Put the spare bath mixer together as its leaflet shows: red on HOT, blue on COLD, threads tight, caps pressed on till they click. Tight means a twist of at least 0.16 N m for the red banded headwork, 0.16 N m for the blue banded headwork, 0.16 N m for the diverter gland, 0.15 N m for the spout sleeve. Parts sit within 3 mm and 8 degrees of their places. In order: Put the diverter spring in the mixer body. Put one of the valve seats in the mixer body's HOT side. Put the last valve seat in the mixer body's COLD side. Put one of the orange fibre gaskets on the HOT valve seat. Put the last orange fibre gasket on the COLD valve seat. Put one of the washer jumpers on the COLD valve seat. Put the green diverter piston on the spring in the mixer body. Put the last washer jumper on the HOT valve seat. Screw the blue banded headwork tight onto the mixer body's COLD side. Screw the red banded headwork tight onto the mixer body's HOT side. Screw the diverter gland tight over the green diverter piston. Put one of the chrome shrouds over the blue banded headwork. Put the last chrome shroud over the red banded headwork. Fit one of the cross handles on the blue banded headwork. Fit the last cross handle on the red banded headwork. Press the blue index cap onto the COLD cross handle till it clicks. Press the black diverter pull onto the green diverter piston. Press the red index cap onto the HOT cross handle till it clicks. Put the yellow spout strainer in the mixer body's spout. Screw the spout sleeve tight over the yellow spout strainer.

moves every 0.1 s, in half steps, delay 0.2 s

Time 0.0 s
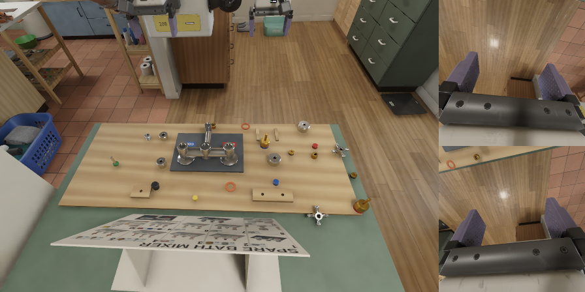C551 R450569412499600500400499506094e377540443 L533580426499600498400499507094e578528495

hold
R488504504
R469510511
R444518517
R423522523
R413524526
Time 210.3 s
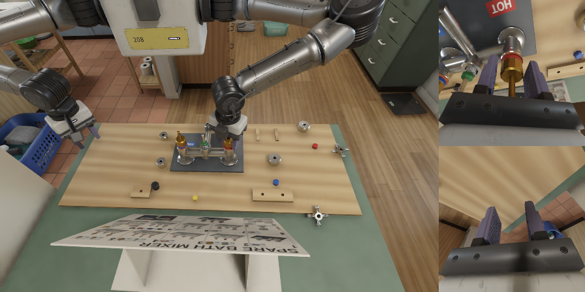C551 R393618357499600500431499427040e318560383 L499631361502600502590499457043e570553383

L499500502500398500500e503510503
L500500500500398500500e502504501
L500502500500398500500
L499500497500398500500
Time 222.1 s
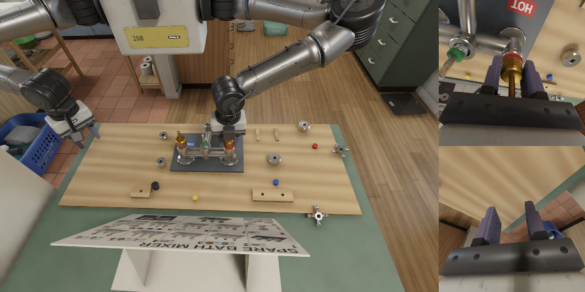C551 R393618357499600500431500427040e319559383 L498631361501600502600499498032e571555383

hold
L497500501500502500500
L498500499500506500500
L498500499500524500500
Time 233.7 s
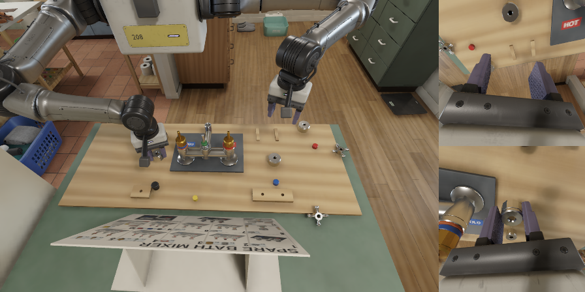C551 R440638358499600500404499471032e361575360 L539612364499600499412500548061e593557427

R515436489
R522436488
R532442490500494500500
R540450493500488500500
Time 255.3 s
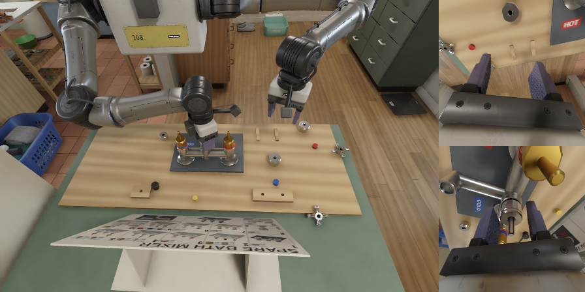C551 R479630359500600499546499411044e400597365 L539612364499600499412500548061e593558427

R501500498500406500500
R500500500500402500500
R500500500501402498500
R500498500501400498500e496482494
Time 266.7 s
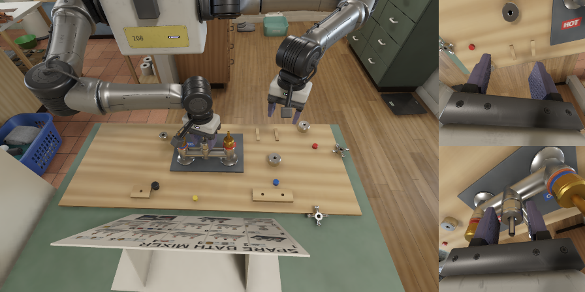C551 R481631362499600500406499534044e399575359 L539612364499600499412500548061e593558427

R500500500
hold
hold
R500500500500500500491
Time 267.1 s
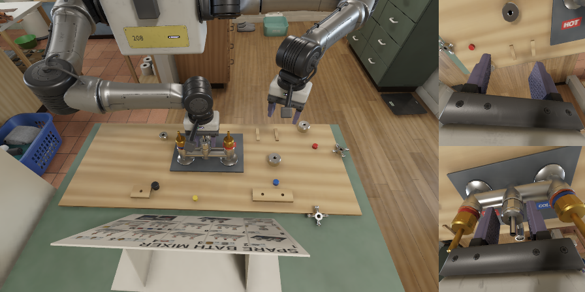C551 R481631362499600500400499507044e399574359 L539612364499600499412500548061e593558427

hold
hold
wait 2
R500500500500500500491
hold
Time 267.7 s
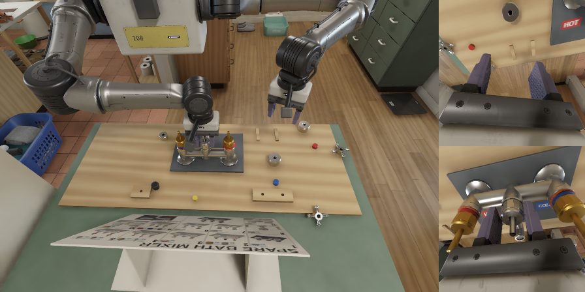C551 R481631362499600500400499507035e399574359 L539612364499600499412500548061e593558427

R502500501500500500491
hold
hold
hold
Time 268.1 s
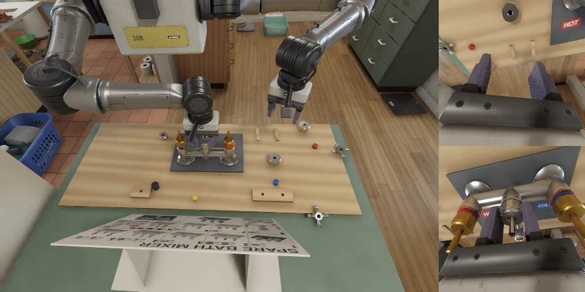C551 R481631362499600500400499507031e399574359 L539612364499600499412500548061e593558427

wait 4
R502500501500504500500
R502502501500522500500
R502502501500544500500
R502500501500570500500
R502500501500592500500
R502500501500602500500
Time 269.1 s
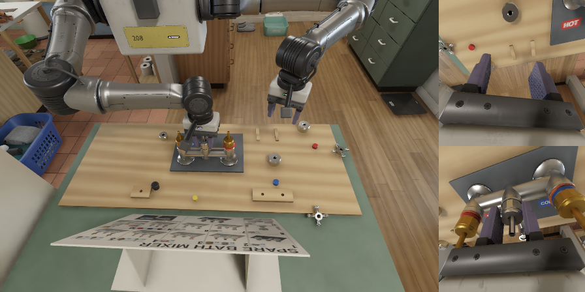C551 R481631362499600500403499523031e399575359 L539612364499600499412500548061e593558427

R503500499500604500500
R502500501500604500500
R502500501500604500500
R502500501500604500500e498522506
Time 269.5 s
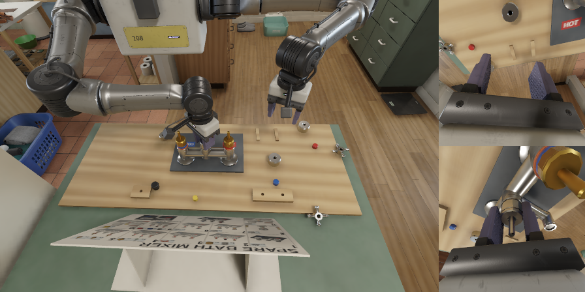C551 R482631361500600501442499581031e399577359 L539612364499600499412500548061e593558427

R502500501500600500500
R502500501500582500500
R502500501500560500500
R502500501500532500500
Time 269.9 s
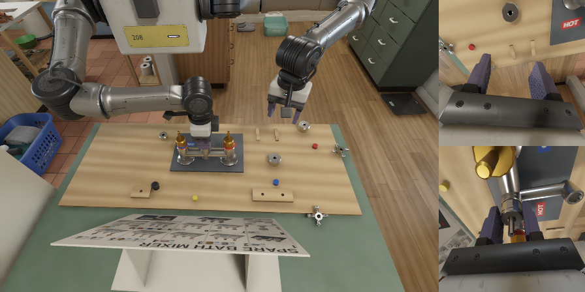C551 R482631360500600501514499599031e399581360 L539611364499600499412500548061e593557427

R502500501500512500500
hold
hold
R502500501500518500500
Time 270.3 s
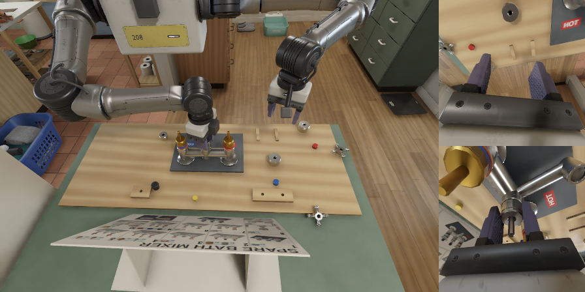C551 R482631359500600501541499591031e399582360 L539612364499600499412500548061e593557427

R502500501500536500500
R502500501500528500500
hold
hold
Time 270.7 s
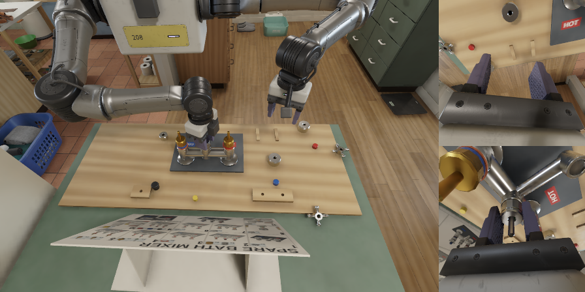C551 R482631359500600501552499585031e399583360 L539612364499600499412500548061e593557427

R502500501500520500500
R502500501500536500500
R502500501500526500500
R502500501500510500500
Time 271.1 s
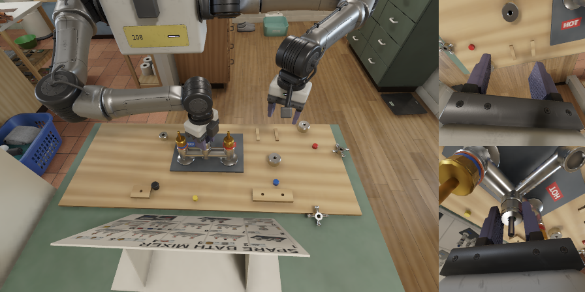C551 R482631359501600501561499580031e399584361 L539612364499600499412500548061e593557427

hold
hold
R502500501500520500500
R502498501500536500500
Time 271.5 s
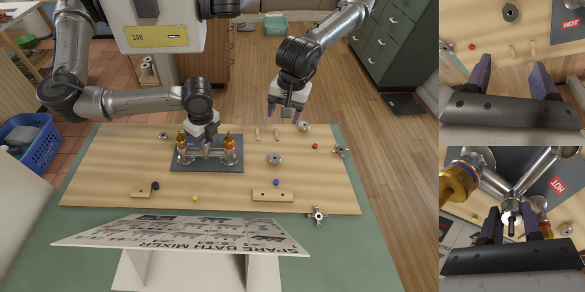C551 R481631358501600500570499572031e399584361 L539612364499600499412500548061e593557427

R502498501500526500500
R502498501500510500500
hold
hold
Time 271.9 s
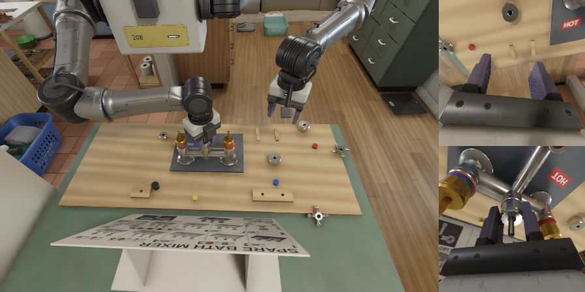C551 R481631358501600500580499560031e399585361 L539612364499600499412500548061e593558427

R502498501500520500500
R502498501500536500500
R502498501500528500500
hold
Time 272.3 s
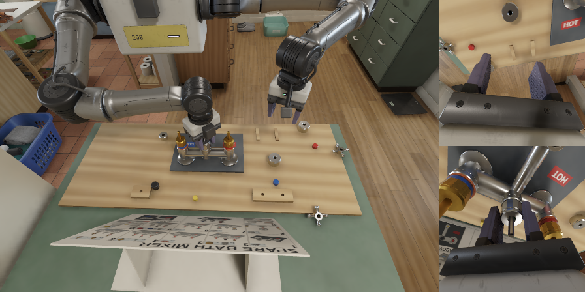C551 R481631358501600500584499554031e399585361 L539612364499600499412500548061e593557427

hold
R502498501500516500500
R502498501500526500500
R502498501500520500500
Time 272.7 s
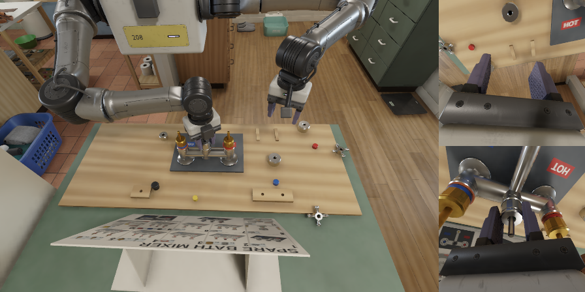C551 R481631358501600500590499544031e399586361 L539612364499600499412500548061e593557427

hold
hold
R502498501500502500514 L500500500500500500505
hold
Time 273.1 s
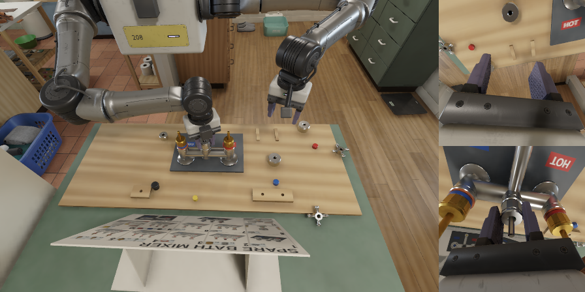C551 R481631358501600500594499533031e399587361 L539612364499600499412500548061e593557427

hold
L502500501
L502500501500500500497
hold
hold
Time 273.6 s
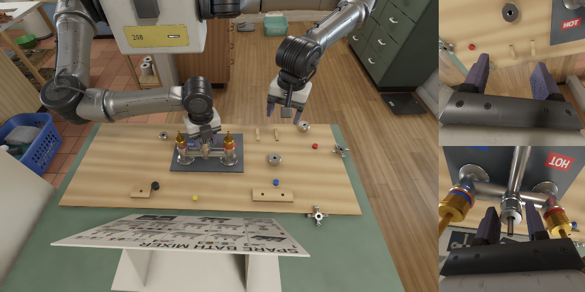C551 R481631358501600500594499533045e399587361 L539612364499600499412500548066e593557427

L500500500500500500507
R500498500
R498490499
R499480497
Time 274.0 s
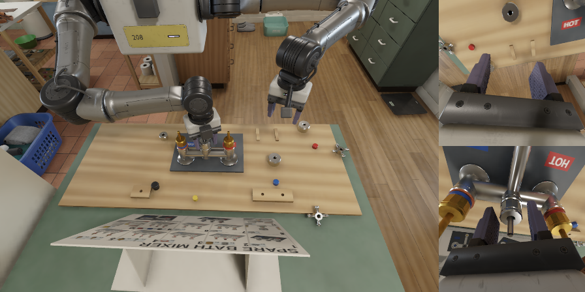C551 R481631358501600500595499532045e399587361 L539612364499600499412500548062e593558427

R501466498 L500506496
R500454500 L500512494
R496444500 L500520489
R486440498 L498528488500498500500
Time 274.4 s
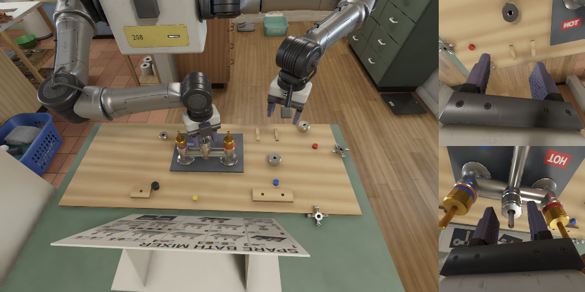C551 R481626358501600500595499532045e399584361 L539612364499600499412500548063e593557426

R464452493500492500500 L497534486500494500500
R443468485500484500500 L497540486500490500500
R432482480500474500500 L495542485499486502500
R429488479500466500500 L497546486499484502500
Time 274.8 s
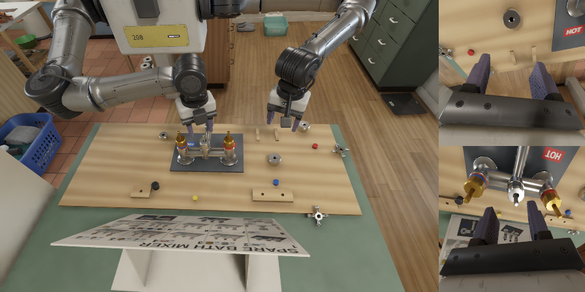C551 R477615357501600500594499534045e395578359 L539618361499600499411500546063e592557423

R431492478500462500500 L497546486500484500500
R431494478500462500500 L496544488500484500500
R429496479502464501500e433500505 L496544488500484500500
R427500478502464501500 L498544490500486500500
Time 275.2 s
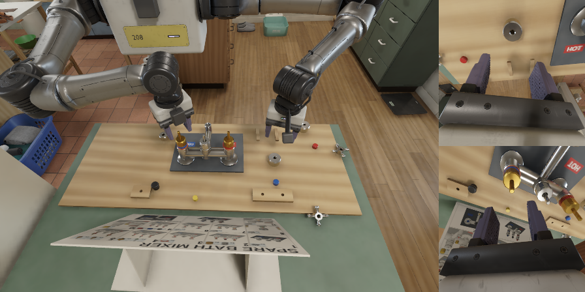C551 R463611353501600500583499555045e380576358 L539628358499600499407499536063e591558418

R429504479500462500500 L499546493500490500500
R431504478499462502500 L499546493500492500500
R429506477499464502500 L500546496
R429508477500464500500 L500544496
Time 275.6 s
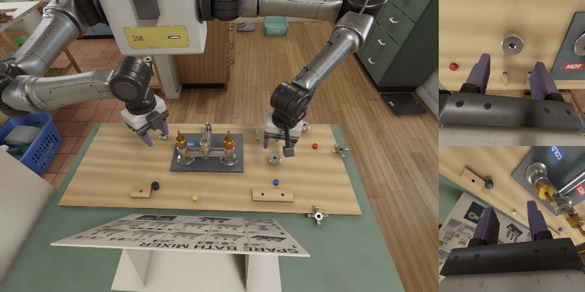C551 R448611349502600501564499576045e365575359 L538637356499600499404499526063e589560413

R429512477500462500500 L499542497
R431514478500462500500 L501538498
R434516481500462500500 L501532498
R438520483500464500500 L501526498
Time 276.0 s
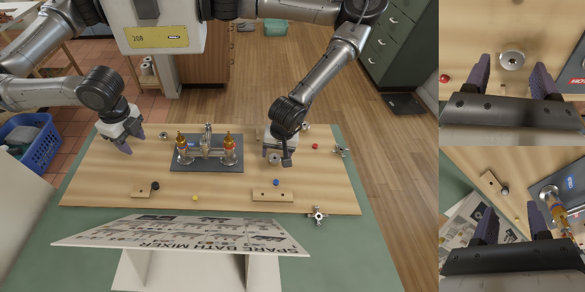C551 R433613344501600500541499591045e351575363 L538647355499600499403499524063e587563409

R445522486500464500500 L500518500
R459524489500464500500 L500512500
R474520494500470500500
R486516496500480500500
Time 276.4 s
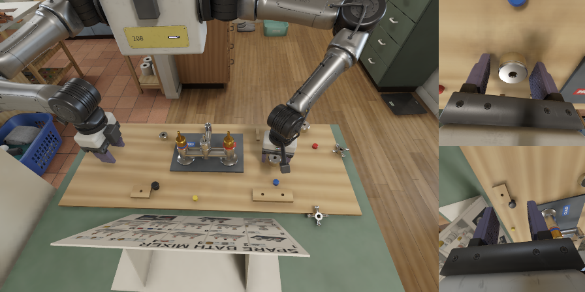C551 R419617341501600501514499599045e340576368 L538653355499600499403499524063e586565406

R494508498499490502500
hold
hold
R500500500500500500500
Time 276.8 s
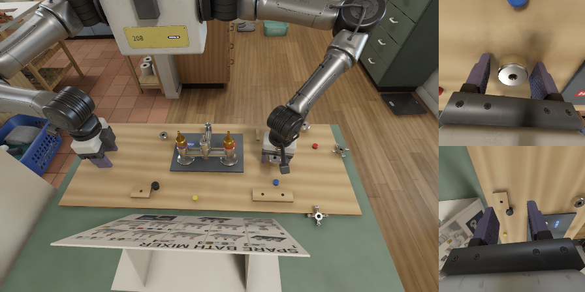C551 R415621340500600501497499600045e337577370 L538654355499600499403499524063e586565406

R500500500 L500500500500498500495
hold
hold
hold
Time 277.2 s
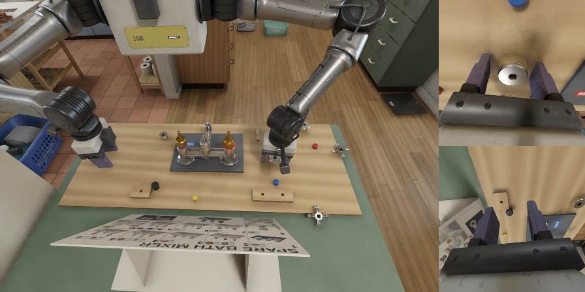C551 R416621340500600501497499600045e338577370 L538654355499600499403499524063e586565406

L500500500500500500495
hold
L500500500500500500495
hold
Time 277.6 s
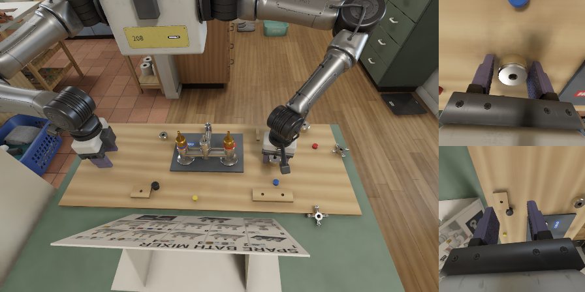C551 R416621340500600501497499600045e338577370 L538654355499600499403499524053e586565406

L500500500500500500495
hold
L500500500500500500495
hold
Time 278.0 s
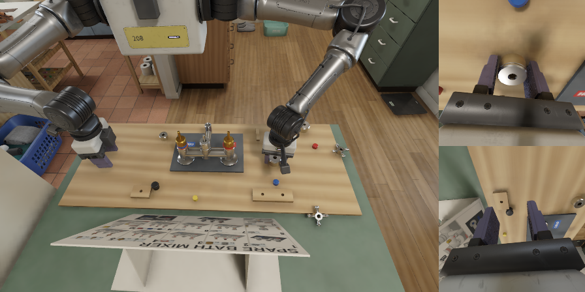C551 R416621340500600501497499600045e338577370 L538654355499600499403499524043e586565406

hold
hold
L500500500500500500495
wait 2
L500494500
L500484500
L498474499
L496466498
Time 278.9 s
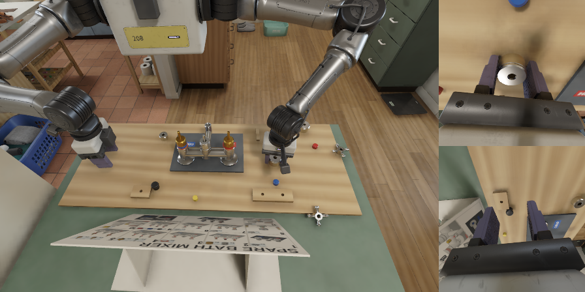C551 R416621340500600501497499600045e338577370 L538654355499600499403499524040e586565406

L498456499
L500446500
L499436502
L496428500500502500500
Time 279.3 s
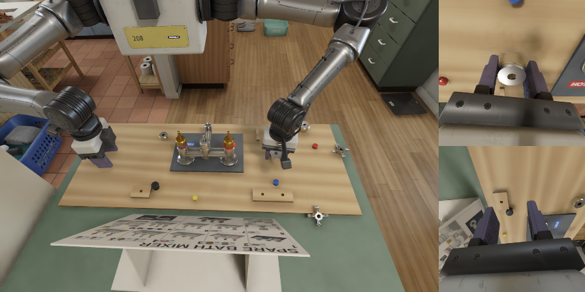C551 R416621340500600501497499600045e338577370 L538646355499600499403499524040e587563409

L491424501
L486426503
L479428504500502500500e499478502
L470432505
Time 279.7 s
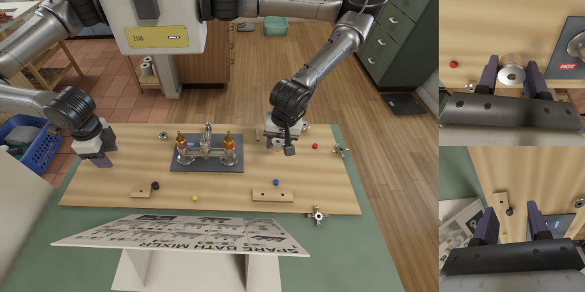C551 R416621340500600501497499600045e338577370 L537631355499600498403499524040e589560414

L455444503
L442460504
L431472504
L426482501
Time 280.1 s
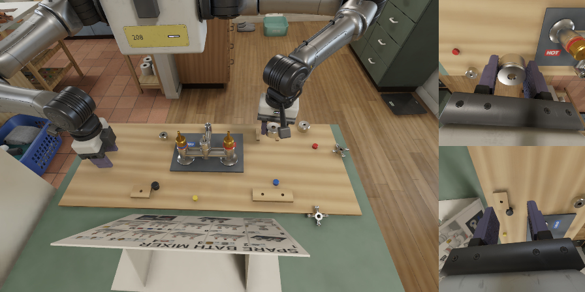C551 R416621340500600501497499600045e338576370 L530617356499600498403499525040e589556412

L424488501500502500500e466478436
L424492501500504500500e463478437
L422494504500504500500e458482435
L422498506502504501500e453488435
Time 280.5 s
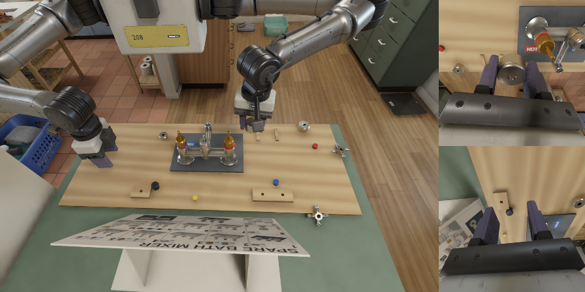C551 R416621340500600501497499600045e338576370 L514612357499600498403500526040e583552400

L422498504499506502500e448486437
L425498503500506500500
L422496504500504500500
L420502504500504500500
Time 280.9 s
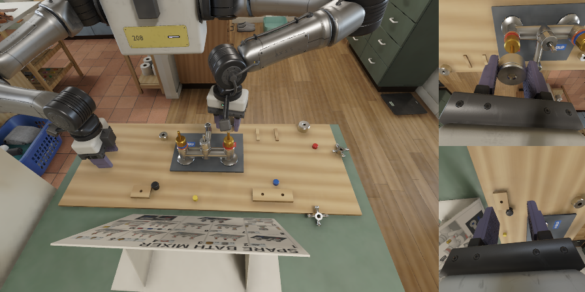C551 R416621340500600501497499600045e338577370 L497612357499600498404500529040e572549386

L422502504
L424500505501502503500
L427500504e434494455
L433504505e435494460
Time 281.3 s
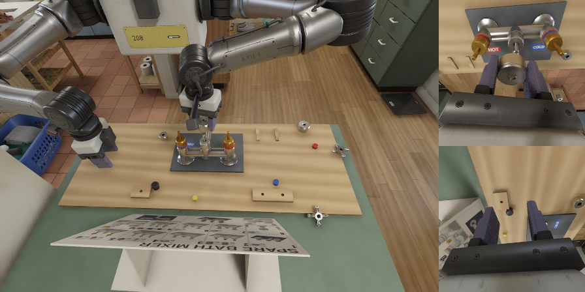C551 R416621340500600501497499600045e338576370 L481612358500600498405500532040e558547372

L445514503
L460524503
L477530503
L488530502
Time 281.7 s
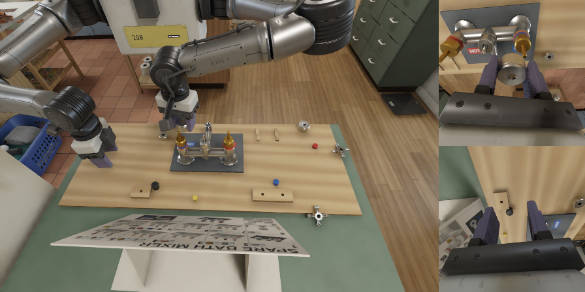C551 R416621340500600501497499600045e338576370 L466613359499600499405499532040e545547363

L496524500
L500516500
hold
L500502500
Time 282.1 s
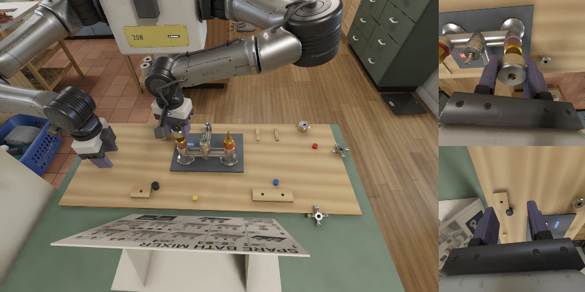C551 R416621340500600501497499600045e338576370 L462619360499600499405499532040e541551361

hold
hold
L498500499
L496502498
L496504498
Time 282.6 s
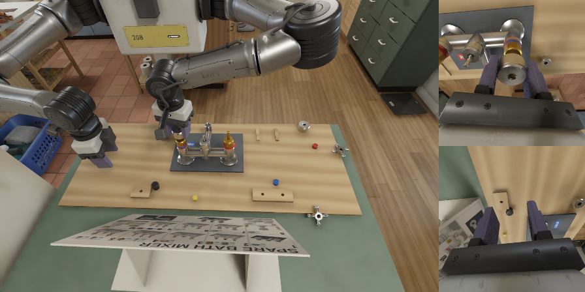C551 R416621340500600501497499600045e338576370 L462620360499600499405499532040e541552361

hold
L499502497
hold
L500500500
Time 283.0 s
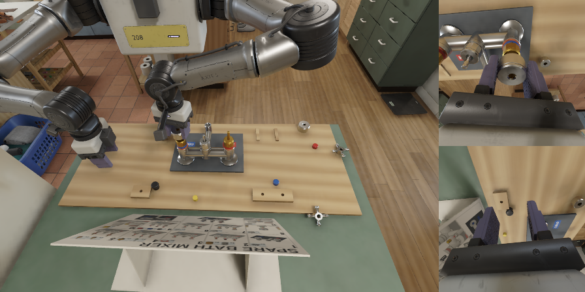C551 R416621340500600501497499600045e338576370 L462621359499600499405499532040e540552361

hold
hold
L500502500
L500504500
L500508500
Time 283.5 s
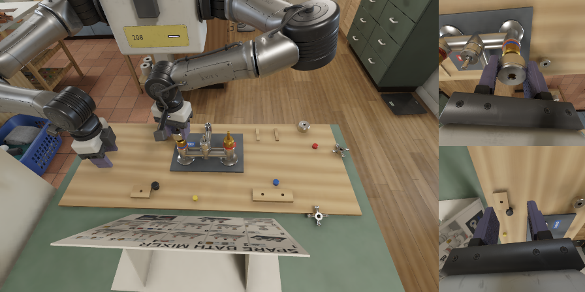C551 R416621340500600501497499600045e338576370 L462621359499600499405499532040e540552360

L500508500
L500508500
L500508500
L500510500
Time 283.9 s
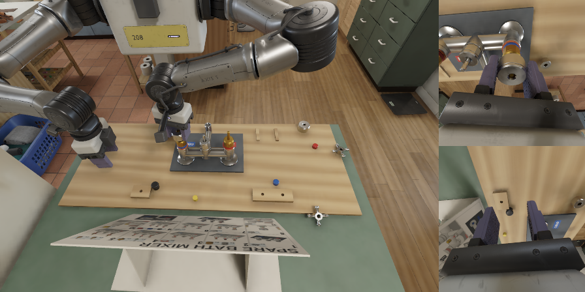C551 R416621340500600501497499600045e338576370 L462622359499600499405499532040e540553360

L499510502
hold
L500502500
hold
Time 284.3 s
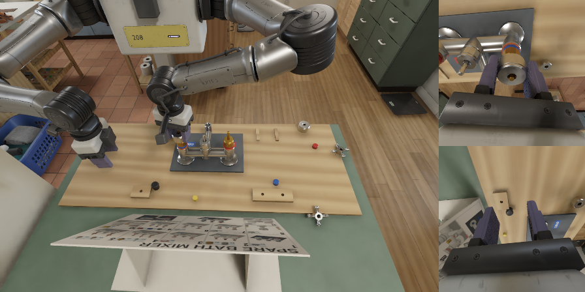C551 R416621340500600501497499600045e338576370 L462624359498600499405499532040e540554360

hold
L500504500
L500508500
L502510501
L502512501
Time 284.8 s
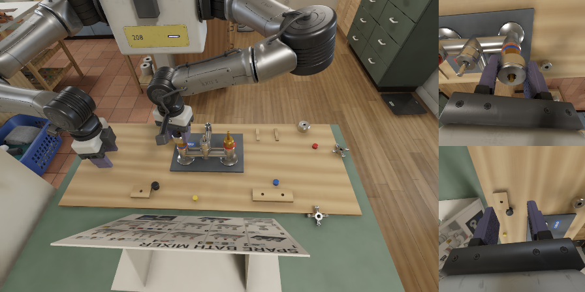C551 R416621340500600501497499600045e338576370 L462625359498600499405499532040e540555360

L502514501
L500512500
L498512499
L498512499
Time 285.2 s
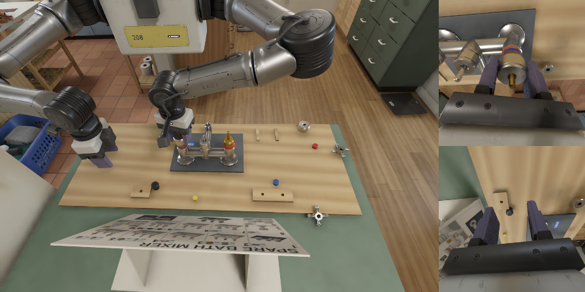C551 R416621340500600501497499600045e338576370 L462628359499600499405499532040e540557360

L498508499
L500506500
hold
hold
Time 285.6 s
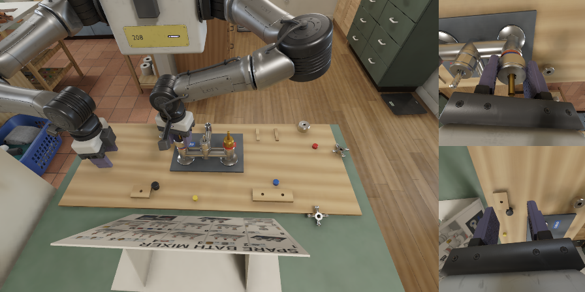C551 R416621340500600501497499600045e338576370 L462630359499600499405499532040e539558360

L500504500500500500520
hold
hold
L500502500
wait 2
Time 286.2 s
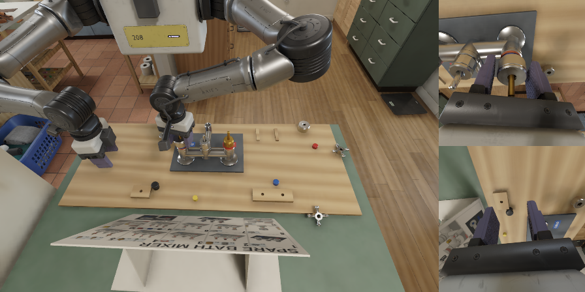C551 R416621340500600501497499600045e338576370 L462631359499600499405499532053e539559360

hold
hold
L500494500e498488499
L500486500
L501474498
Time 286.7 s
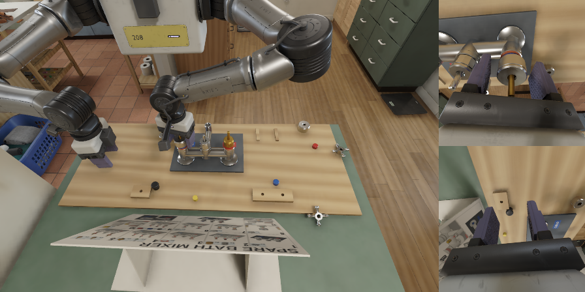C551 R416621340500600501497499600045e338576370 L462631359499600499405499532060e539559360

L500462500
L506452500
L519448501
L540452502500496500500
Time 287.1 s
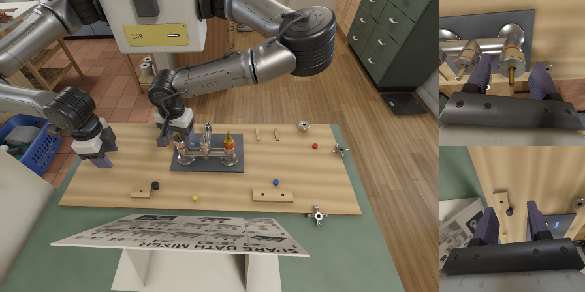C551 R416621340500600501497499600045e338576370 L462625359498600499405499532060e539554360

L564464503500492500500
L585480505501490498500
L593490506501490498500e585492561
L595496507500490500500e585498570
